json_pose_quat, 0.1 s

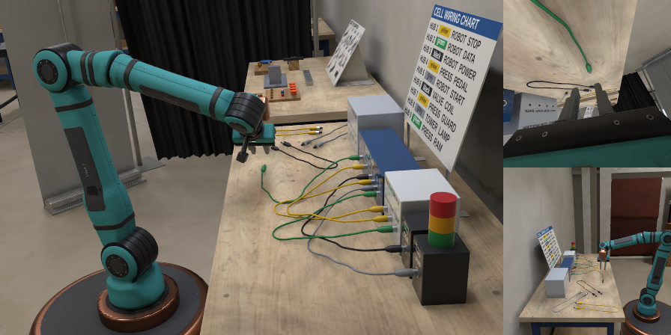R 488 57 98, 4 71 -70, -100 7 1, 28. Base. Camera 674 -1350 608, -14 92 -37, 99 12 -8
{"arm": {"position": [0.488, 0.057, 0.098], "rotation": [0.278, -0.629, 0.675, 0.267], "gripper": 0.028}, "base": [0.000, 0.000, 0.000]}

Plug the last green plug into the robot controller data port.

{"arm": {"position": [0.486, 0.082, 0.073], "rotation": [0.280, -0.634, 0.668, 0.269]}}
